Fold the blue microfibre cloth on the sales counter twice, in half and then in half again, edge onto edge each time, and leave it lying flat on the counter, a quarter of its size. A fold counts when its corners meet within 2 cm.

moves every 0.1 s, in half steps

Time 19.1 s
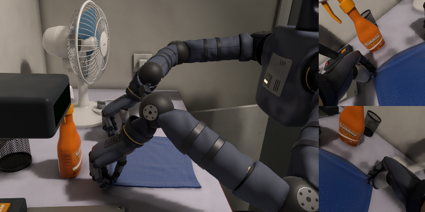C523 R476609436501600491400500493001t515533625i521549625m504548626r487547621l472549609e524559519 L479609386499600509600500506001t516465625i521448626m504450625r487453622l472451609e571591349

R504486501 L504486499
R514466502 L513466500501500498500
R527448502501502498500t501522492i498490496e500484508 L525448499
R539442502499502496500e498476506 L537442501499502496500
R551444503500502494500e498474506 L548444500500502494500
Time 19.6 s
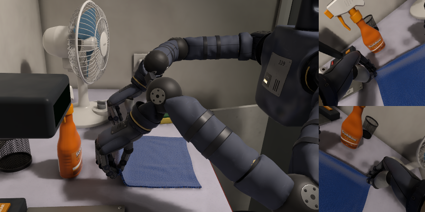C523 R482599436502600491400502494000t516534625i522549625m504548626r487547621l472549609e524555521 L485599386501600509600498506000t516465625i521448626m504450625r487453622l472451609e570588347

R560452504500502492500 L556452501500502492500
R568464502500502492500 L565462501500502492500
R575478502502502494500 L571474501500502492500
R577490503502502494500 L575490502500502492500
R577506503500502492500 L575508502500502492500
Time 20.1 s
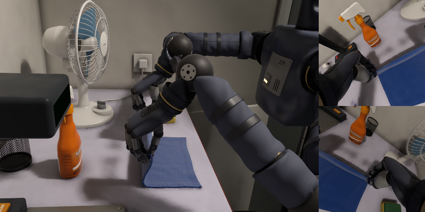C523 R501590437508599491400508496000t515534625i522549625m504548626r487547621l472549609e524551523 L503590386507599509600492504000t516465625i521448626m504450625r487453622l472451609e576584341

R573522502500502492500 L573524502500504492500
R562534502500502492500 L560534502500502492500
R546536502 L544536501500502494500
R527528502501500496500 L527528500499502496500
R510514501501500496500
